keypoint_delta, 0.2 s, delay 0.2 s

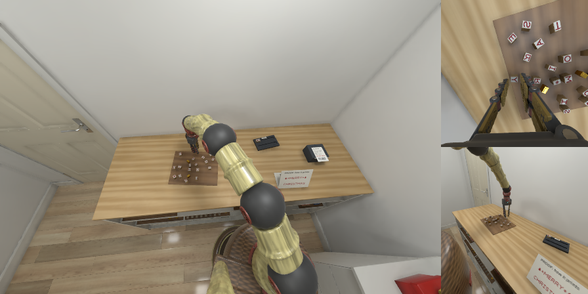R -169 914 579, 1 100 0, -24 0 -97, 28. Base. Camera 1832, 0 84 55, 100 0 0

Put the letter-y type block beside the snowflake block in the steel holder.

R495500499498501499498501499 B500500500
